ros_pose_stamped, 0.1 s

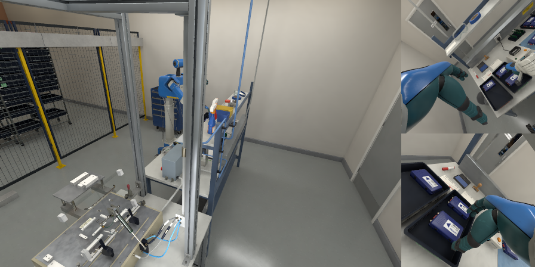R 524 -21 975, 1 0 -100, 100 7 1, 80, tips 15 -1 124, 22 95 125, 4 94 125. L 382 168 1353, 0 0 -100, -100 0 0, 96, tips 15 12 123, 21 -106 124, 4 -106 125. Base. Camera 1412 -2426 1930, -33 83 -45, 92 39 5
right_pose: {position: {x: 0.5238, y: -0.0212, z: 0.9755}, orientation: {x: 0.683, y: 0.730, z: 0.003, w: 0.002}}
right_gripper: {position: 0.0805}
right_thumb: {thumb_x: 0.0153, thumb_y: -0.0010, thumb_z: 0.1241}
right_index: {index_x: 0.0216, index_y: 0.0947, index_z: 0.1253}
right_middle: {middle_x: 0.0042, middle_y: 0.0943, middle_z: 0.1254}
left_pose: {position: {x: 0.3822, y: 0.1681, z: 1.3535}, orientation: {x: 0.707, y: -0.707, z: -0.001, w: 0.001}}
left_gripper: {position: 0.0960}
left_thumb: {thumb_x: 0.0151, thumb_y: 0.0120, thumb_z: 0.1231}
left_index: {index_x: 0.0212, index_y: -0.1057, index_z: 0.1242}
left_middle: {middle_x: 0.0041, middle_y: -0.1062, middle_z: 0.1253}
base: {forward: 0.0000, left: 0.0000, turn_left: 0.000}

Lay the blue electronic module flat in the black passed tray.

right_pose: {position: {x: 0.4969, y: -0.0386, z: 1.0020}, orientation: {x: 0.683, y: 0.730, z: 0.001, w: 0.001}}
right_gripper: {position: 0.0804}
right_thumb: {thumb_x: 0.0153, thumb_y: -0.0019, thumb_z: 0.1244}
right_index: {index_x: 0.0217, index_y: 0.0948, index_z: 0.1253}
right_middle: {middle_x: 0.0042, middle_y: 0.0941, middle_z: 0.1253}
left_pose: {position: {x: 0.3817, y: 0.1676, z: 1.3538}, orientation: {x: 0.707, y: -0.707, z: -0.001, w: 0.001}}
base: {forward: 0.0000, left: 0.0001, turn_left: 0.000}
